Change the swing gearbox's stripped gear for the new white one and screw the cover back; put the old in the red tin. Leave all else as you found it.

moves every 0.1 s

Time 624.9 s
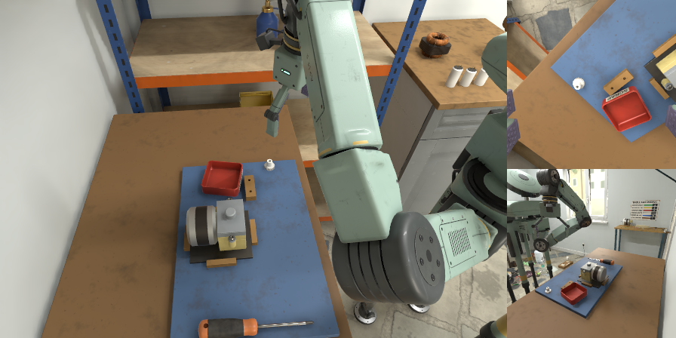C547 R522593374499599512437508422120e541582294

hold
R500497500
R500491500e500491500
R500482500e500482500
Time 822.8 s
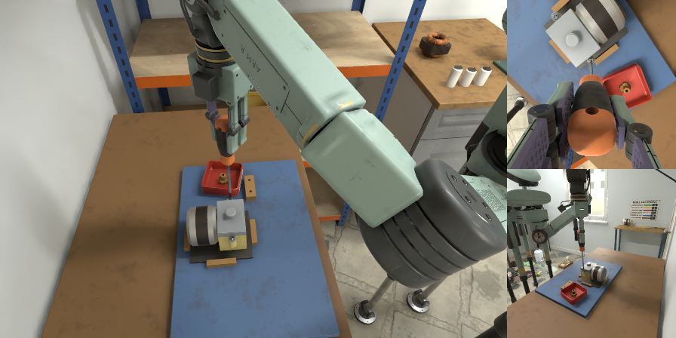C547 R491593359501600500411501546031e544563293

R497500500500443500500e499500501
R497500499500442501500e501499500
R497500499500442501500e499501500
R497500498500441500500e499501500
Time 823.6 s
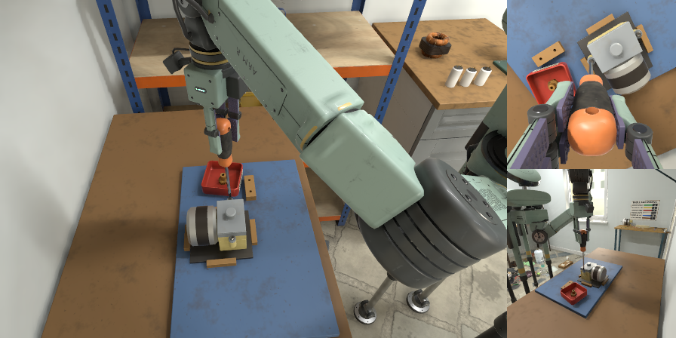C547 R489593357500600500468500405031e544563293

R500499497500441500500e502499498
R501500497500441500500e502500497
R502500497500443500500e501500498
R502500498500442500500e503499498
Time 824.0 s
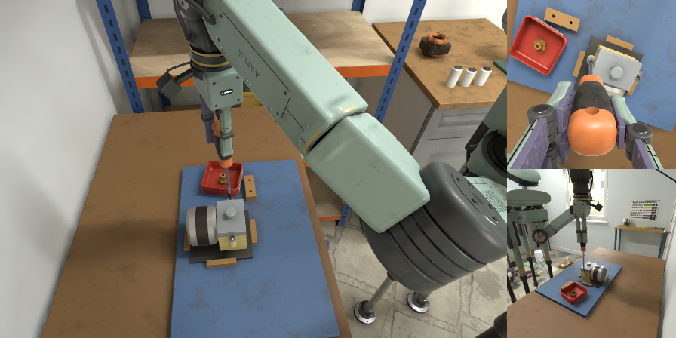C547 R490593356500600500552500415031e545563291

R503499498500441500500e501500498
R503499499500442500500e500502498
R503501499500447499500e500502498
R502504499500466499500
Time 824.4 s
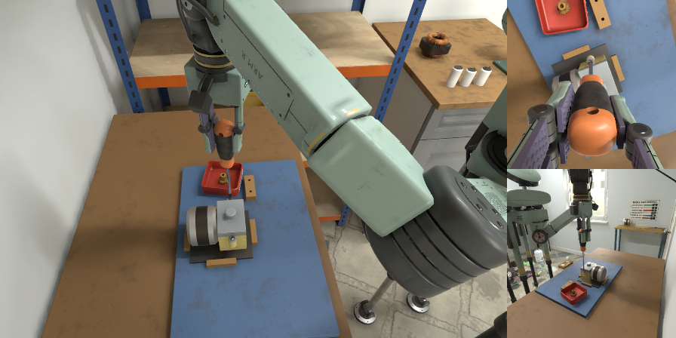C547 R491593355500600500597500478031e545563291

R501506500
R500505500500498500500
R500504500500504500500
R499502500500525499500
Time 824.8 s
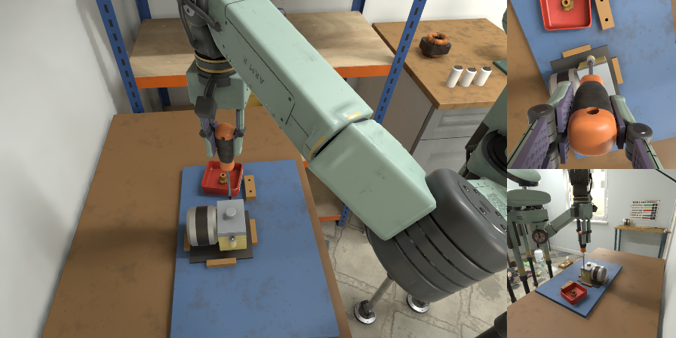C547 R491594355499600500597501476031e546563290

R497502501500547499500
R496502502500557499500
R497502502500560499500
R498502502501561500500
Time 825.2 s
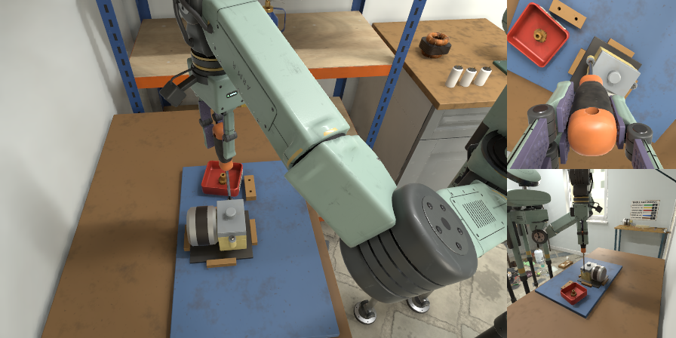C547 R490594356500600499548499412031e540570291

R498502502501561499500e495507501
R499502503501561499500
R500502504500560500500e499500501
R500502504500559500500e499501501
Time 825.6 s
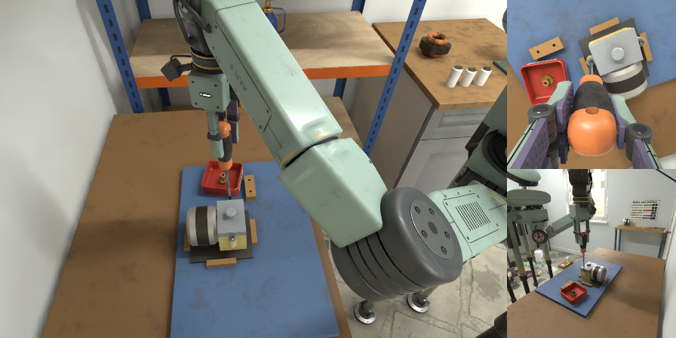C547 R489594357500600499462499408031e538572292

R501502503501559499500e500500501
R501502503501560499500
R502502503501561499500e500500500
R503502502500560499500
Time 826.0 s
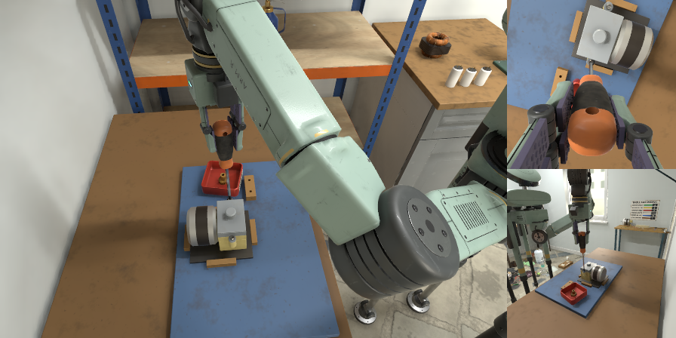C547 R490594358500600500404500472031e538572293

R503502501501560499500e501500498
R503502500501560499500e502500497
R503502500500560499500e503498497
R503502500500560499500e500503498
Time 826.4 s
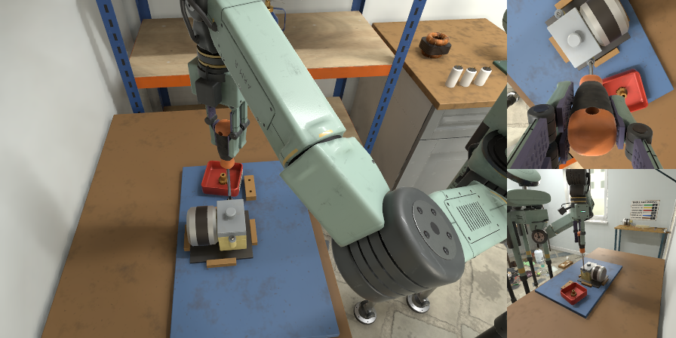C547 R491594359500600500417500556031e539572292

R503502499500559499500e501502497
R502502498501560499500e502502496
R502502497501560499500e502501496
R501502497500560499500e503499497
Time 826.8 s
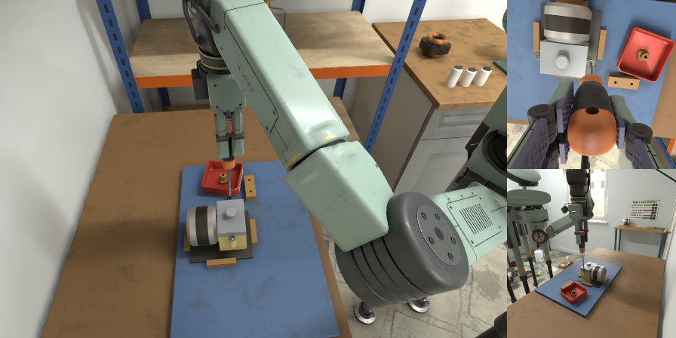C547 R492595357500600500491500600031e539572291

R501502498500556499500e501502498
R500502499500535499500
hold
R500502500
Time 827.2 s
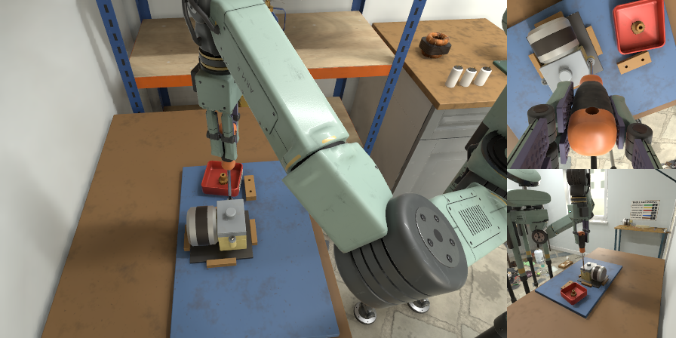C547 R492595357500600500532500595031e539572290

hold
hold
hold
R500501500
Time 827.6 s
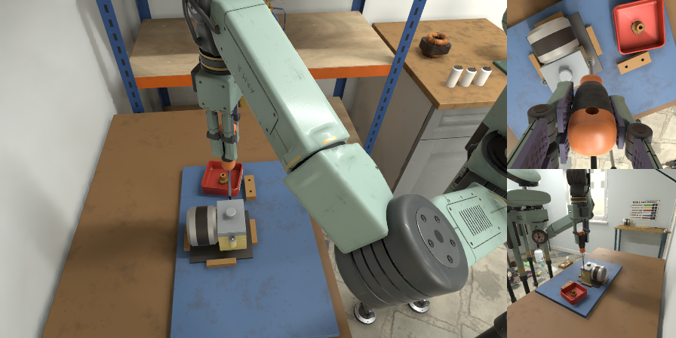C547 R492595357500600500533500595031e539572290

R500497501500495499500
R500493501500486499500
R501494502500468500500
R500497503500451501500
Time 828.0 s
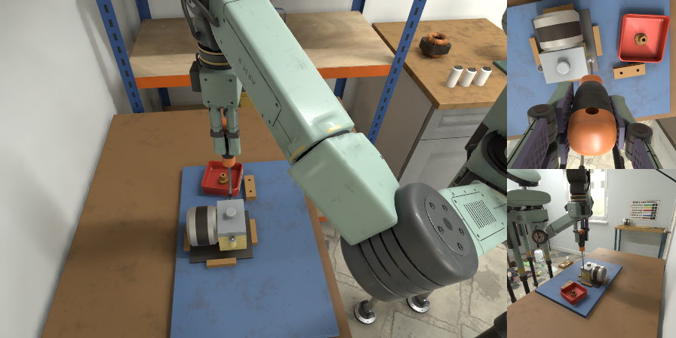C547 R492593358500600500498500600031e540569291

R499499503500444501500
R498500502500443500500
R497500502500442500500e505490502
R497499502500443500500e499499502
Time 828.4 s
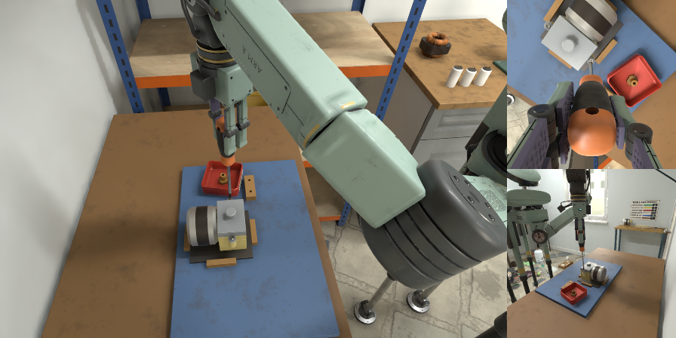C547 R491593359500600500424500565031e544563292

R497500501500443500500e500499502
R497500500500441501500e499501501
R497499499500441501500e501499500
R497500499500442500500e499500501
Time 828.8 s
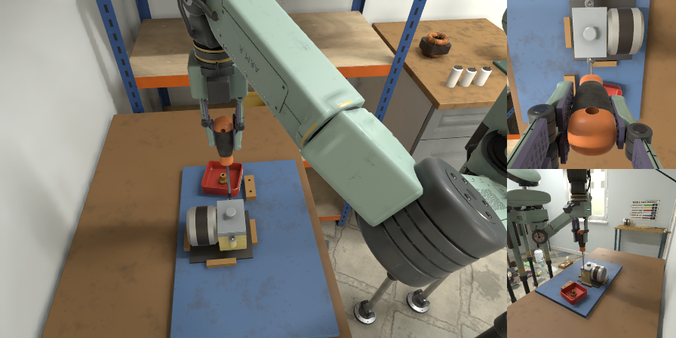C547 R490593359500600500401500483031e544563293

R497500498500443500500e500500500
R498500498500442500500e500500500
R498499497500441500500e500501499
R499500497500442500500e502499499
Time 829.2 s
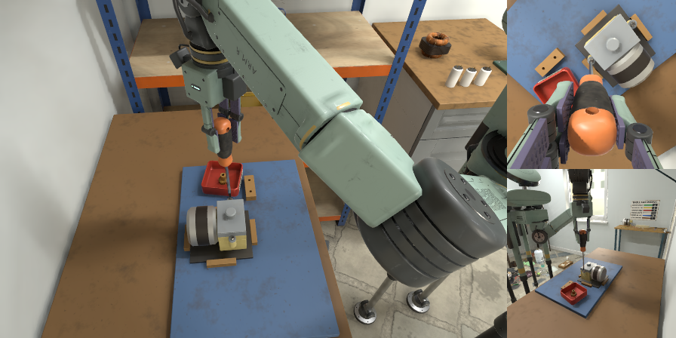C547 R489593358500600500449500414031e544563293

R500500497500443500500e501501498
R500500497500442500500e501500498
R501500497500442500500e501499498
R502499497499442500500e501500498
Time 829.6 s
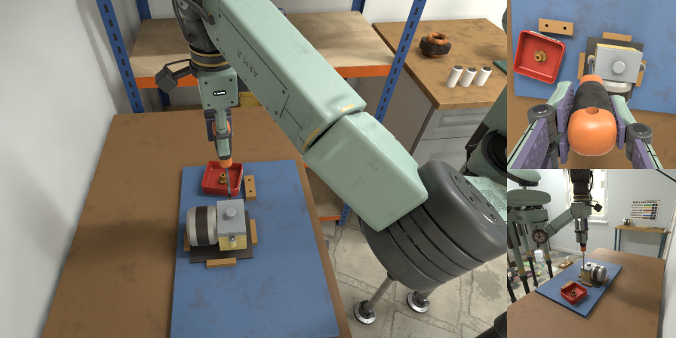C547 R489593356500600500532500405031e544563292

R502499497500442500500e503498498
R502500498500442500500e503500497
R503500499500441500500e500502498
R503501499500445500500e500503497
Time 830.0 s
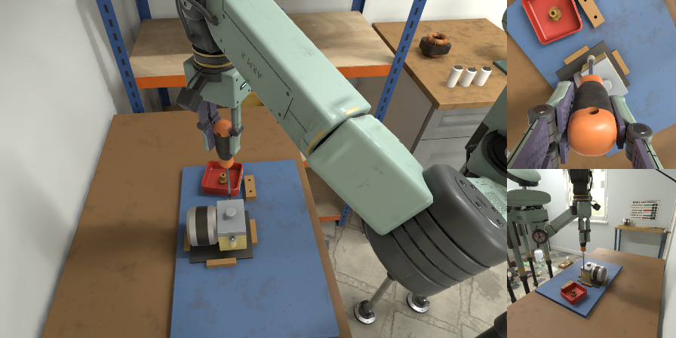C547 R490593356500600500593500462031e545563291

R502503499500465500500
R501506500
R500505501
R500504500500504500500
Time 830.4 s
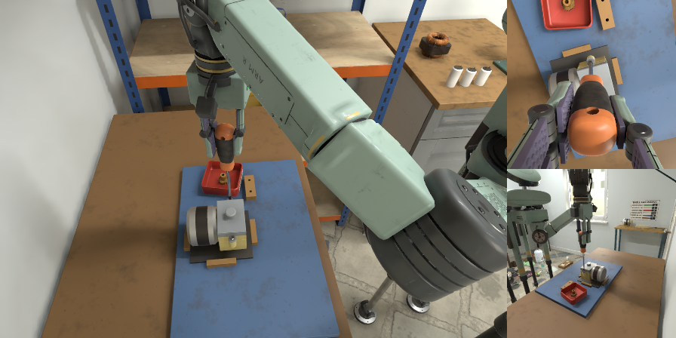C547 R491595355500600500598500481031e545563290

R499502500500524500500
R497502501500546499500
R496502501500558499500
R497502502500561499500
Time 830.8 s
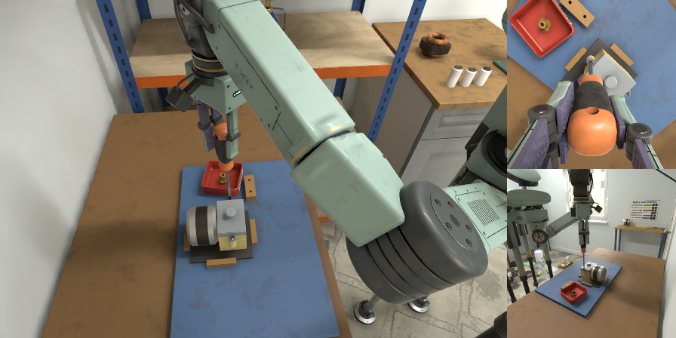C547 R490595356500600499565500424031e541568291

R498502502501560500500
R498502502501559500500e496506501
R499502503501560499500
R500502503500559499500e499500501
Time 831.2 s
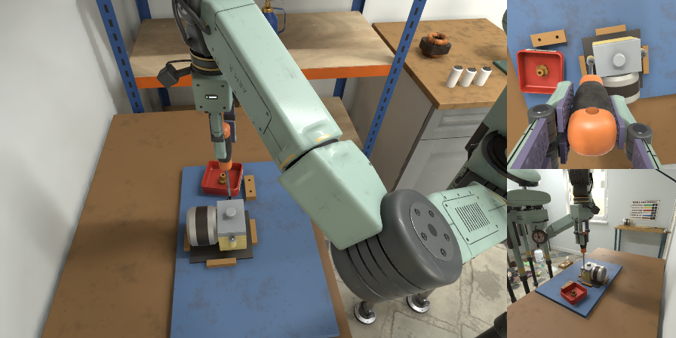C547 R489595357500600500483500401031e538572292

R500502504500560500500
R501502503501561500500e500499500
R501502503500561499500
R502502502500559499500e501499500
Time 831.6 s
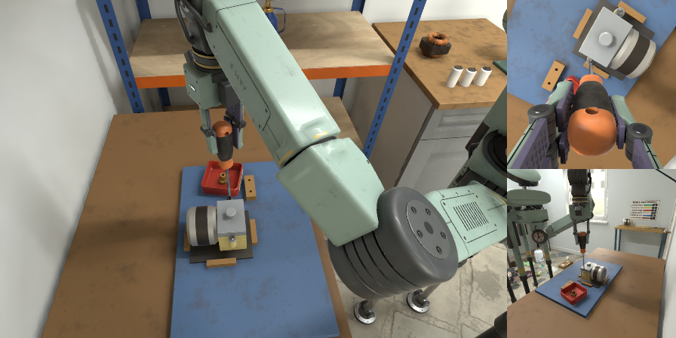C547 R490595358500600499413499451031e538572292

R502502502500560499500
R503502501501560499500e502500498
R503502501500559499500
R503502500500561500500e502499497
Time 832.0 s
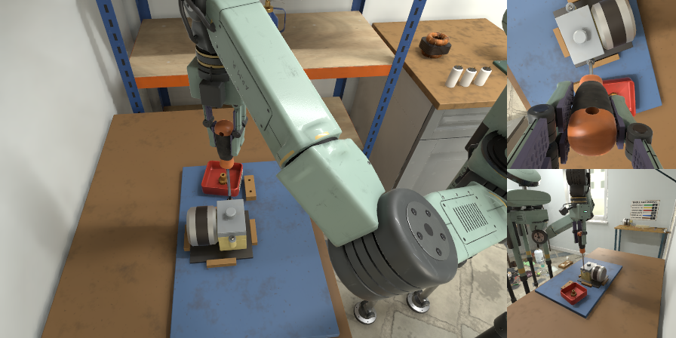C547 R491595359500600499407500537031e538573292

R503502499500560499500e502500496
R503502498501559499500e503499496
R502502498500560500500e503499497
R502502498500559499500e502501497
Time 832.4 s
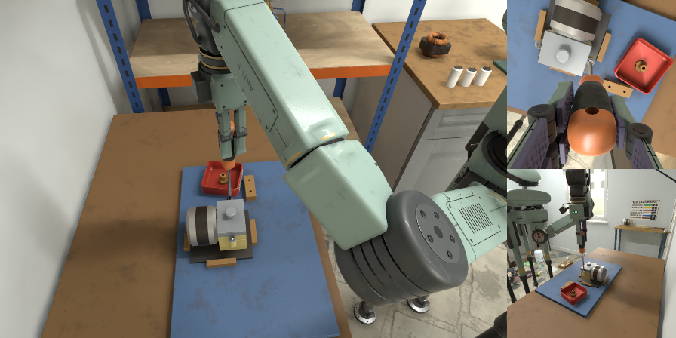C547 R492595358500600500470500596031e539572291

R501502497500559499500e503499497
R501502497500555499500e501502497
R500502498500535500500
R500502500500513499500
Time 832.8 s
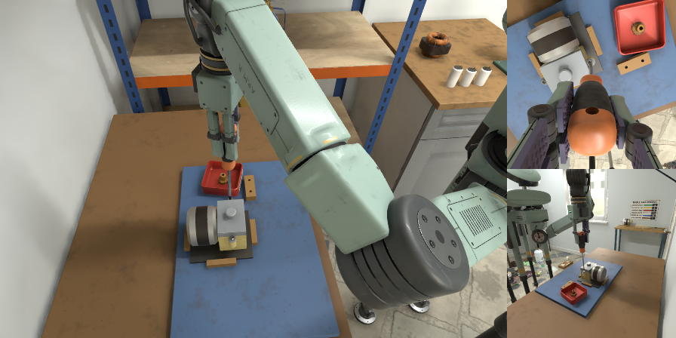C547 R492595357500600500532500595031e539572290

hold
hold
hold
hold
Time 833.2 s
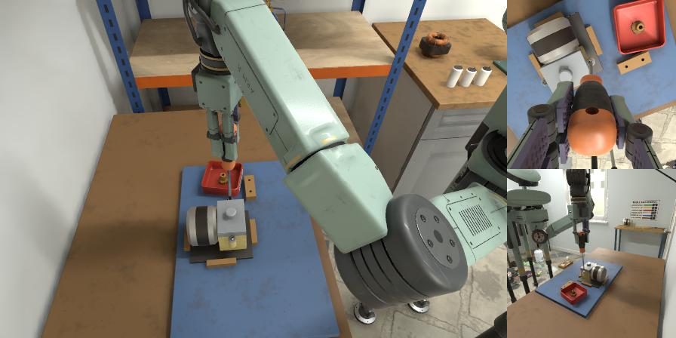C547 R492595357500600500533501594031e539572290

hold
R500497500500494500500
R500493501500486500500
R500494502501468500500
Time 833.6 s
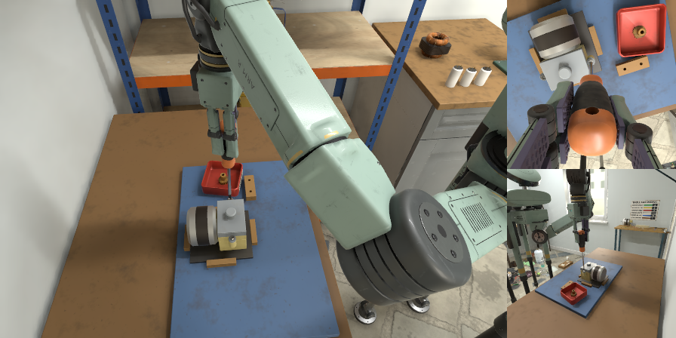C547 R492593357500600500518500598031e540571291

R500497503500451500500
R499499502500443500500e513478502
R498499502500441500500
R498499502500443500500e505492502
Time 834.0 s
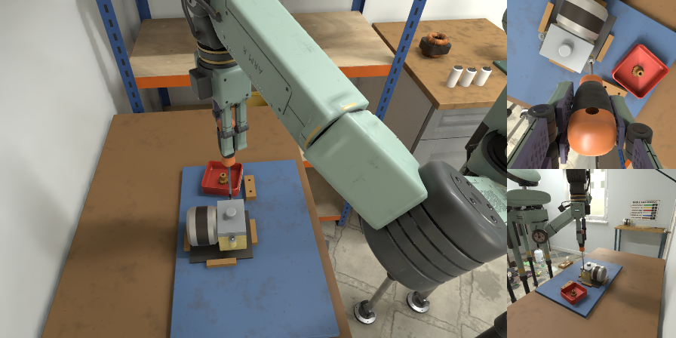C547 R492593358500600500439501579031e544563292

R497500502500443501500e498501502
R496501501500443501500e499500502
R497500500500441500500e498501502
R497499500500442500500e500499501
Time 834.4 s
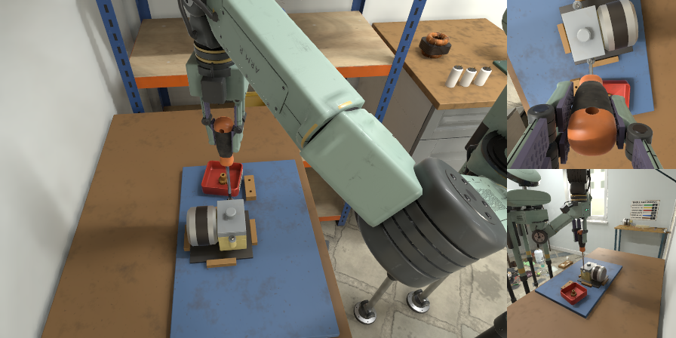C547 R490593359500600500400500505031e544563293

R497500499500443500500e499500500
R498500498500442500500e500500500
R498500498500442500500e501500500
R498499497500443501500e500501499
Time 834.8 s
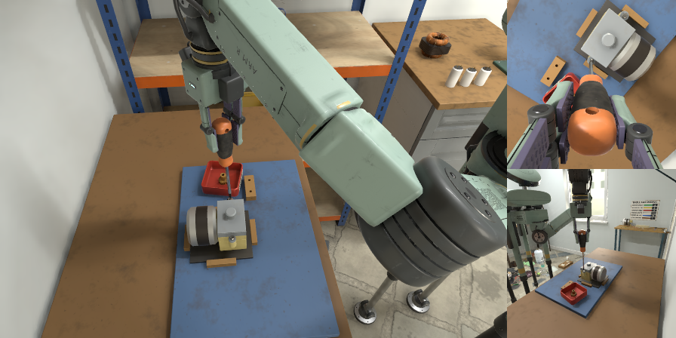C547 R489593358500600500432500427031e544563293

R499499497500442501500e502499498
R500500496500442500500e501500498
R500500497500441500500e501499499
R500500497500443500500e501500498
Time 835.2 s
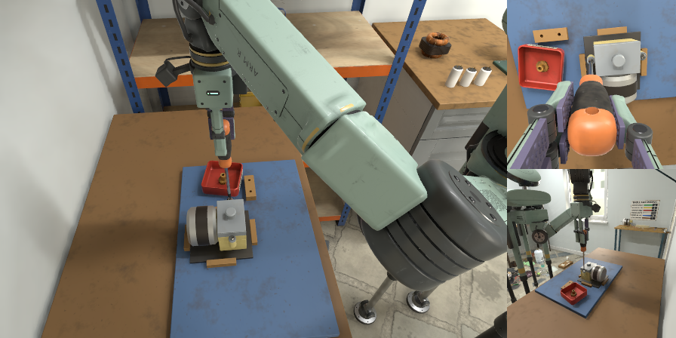C547 R489593357500600500511500401031e544563292

R502500497500442500500e501501498
R503500497500442500500e502500498
R503500498500442500500e500501498
R503499499500442500500e500501498
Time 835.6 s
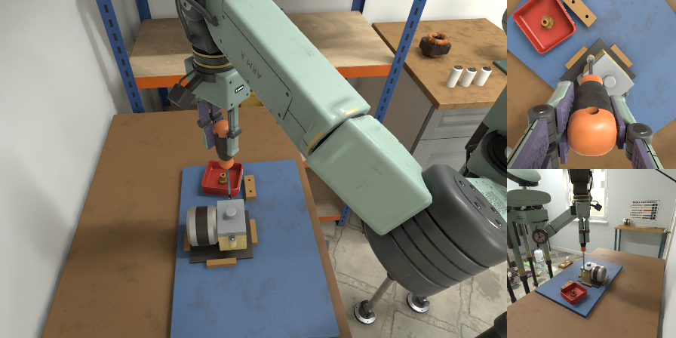C547 R490593356500600500583500445031e545563291

R503500499500446500500e501500498
R502503500500466499500
R501506500
R500506500500498500500
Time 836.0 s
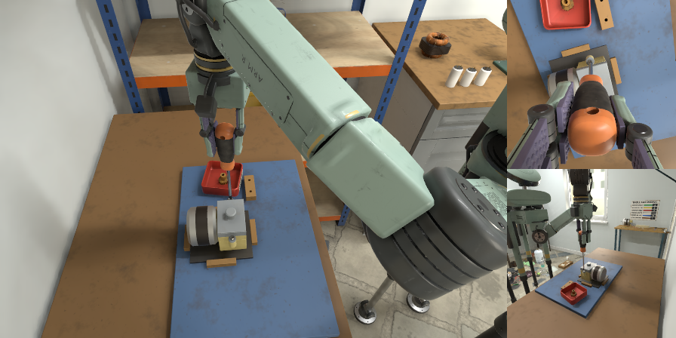C547 R491594355500600500598500482031e545563290

R499504500500504500500
R498502500500525500500
R497502501500547500500
R497502502500557499500
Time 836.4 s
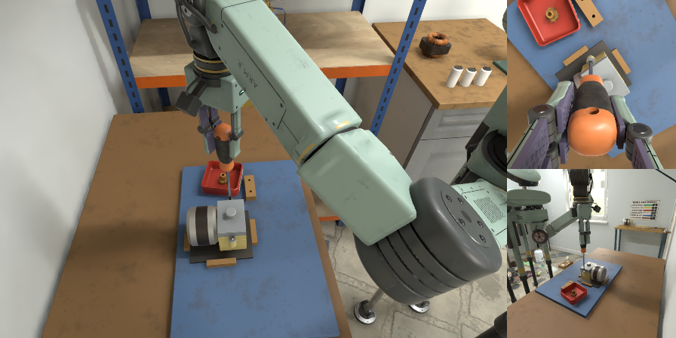C547 R490595356500600500580500440031e543566290

R497502502500560499500
R498502502501560500500
R498502502501560500500e494509501
R499502503501560499500e497503502
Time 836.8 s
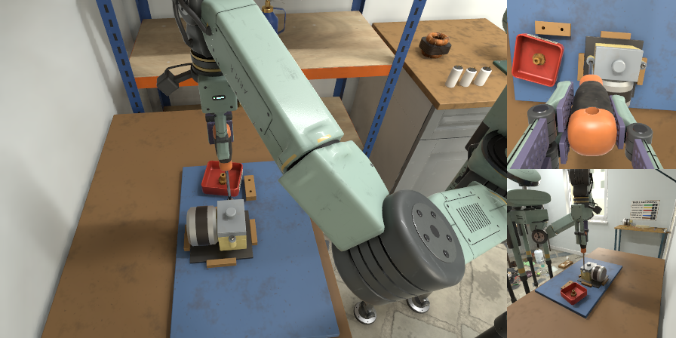C547 R489595357500600500506500400031e539572291

R499502504500561499500e499500502
R500502504500561500500e498502502
R501502503501561499500e499502500
R501502502501560499500e499503500
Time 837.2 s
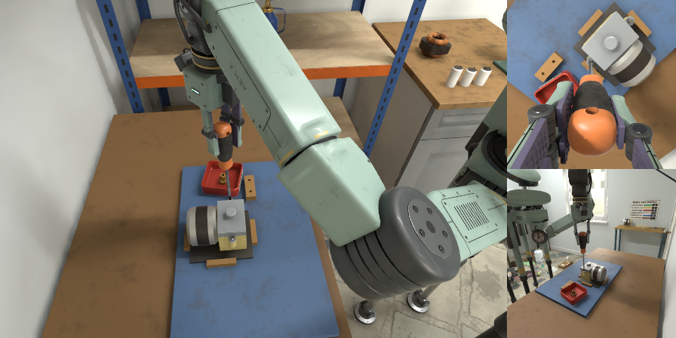C547 R489595358500600500426500433031e538572292

R502502503501561499500e500501499
R503502502500561500500e499502499
R503502502500561500500e502499498
R503502500500560499500e500503498
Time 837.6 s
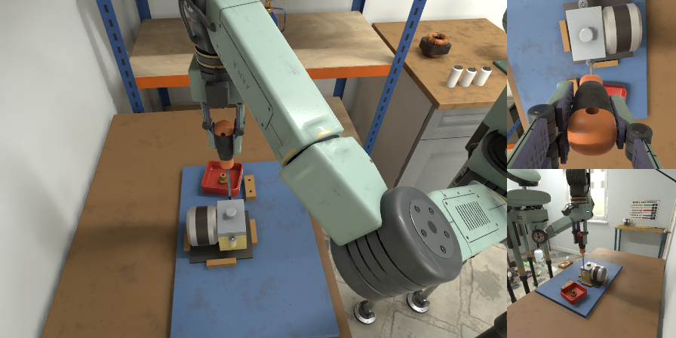C547 R491595359500600499401500514031e538572292

R503502500500560499500e501501498
R503502499500561499500e501502497
R503502498500559499500e503500496
R502502498500560499500e501503497
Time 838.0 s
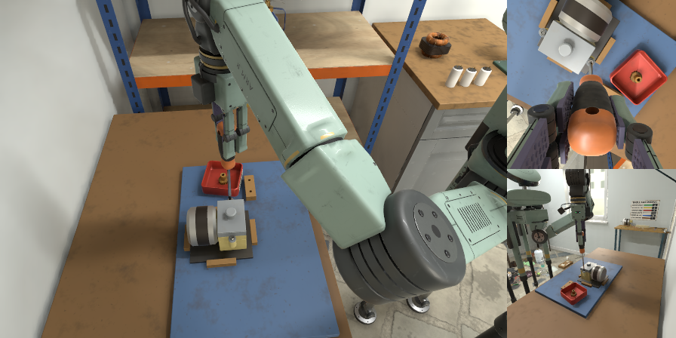C547 R492595358499600500449500586031e539572291

R502502497500560499500e501502497
R501502497500560499500e502500497
R501502497500556499500e502500497
R500502498500537499500
